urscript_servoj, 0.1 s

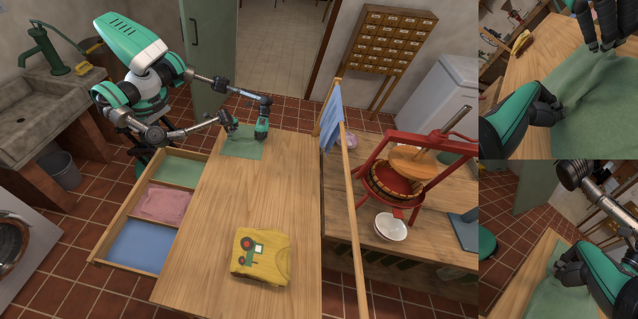R joints 86 0 -60 61 91 -84 -56, 529 138 864, 0 2 -100, -34 94 2, 0, tips 12 44 123, 21 49 125, 3 51 125, -13 51 122, -28 53 110. L joints 81 32 -48 50 88 -80 -62, 677 233 818, 0 0 -100, -35 94 0, 0, tips 15 -40 125, 22 -47 124, 4 -50 127, -12 -47 122, -27 -49 110. Torso joints 156. Base. Camera 1066 -635 1732, -32 56 -76, 84 55 5
servoj([1.5006, -0.0028, -1.0523, 1.0590, 1.5806, -1.4595, -0.9763]) # right
rq_move(255) # right
set_thumb([0.012, 0.044, 0.123]) # right
set_index([0.021, 0.049, 0.125]) # right
set_middle([0.003, 0.051, 0.125]) # right
set_ring([-0.013, 0.051, 0.122]) # right
set_little([-0.028, 0.053, 0.110]) # right
servoj([1.4196, 0.5559, -0.8302, 0.8654, 1.5415, -1.4016, -1.0843]) # left
rq_move(255) # left
set_thumb([0.015, -0.040, 0.125]) # left
set_index([0.022, -0.047, 0.124]) # left
set_middle([0.004, -0.050, 0.127]) # left
set_ring([-0.012, -0.047, 0.122]) # left
set_little([-0.027, -0.049, 0.110]) # left
set_torso([0.156])
set_base([0.000, 0.000, 0.0000])

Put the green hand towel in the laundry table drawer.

servoj([1.5016, -0.0049, -1.0524, 1.0556, 1.5806, -1.4599, -0.9773]) # right
set_thumb([0.016, 0.057, 0.118]) # right
set_index([0.020, 0.041, 0.122]) # right
set_middle([0.004, 0.046, 0.123]) # right
set_little([-0.027, 0.052, 0.110]) # right
servoj([1.4109, 0.5667, -0.8211, 0.8656, 1.5512, -1.4053, -1.0961]) # left
rq_move(254) # left
set_thumb([0.017, -0.060, 0.118]) # left
set_index([0.020, -0.039, 0.120]) # left
set_middle([0.005, -0.043, 0.123]) # left
set_little([-0.028, -0.049, 0.110]) # left
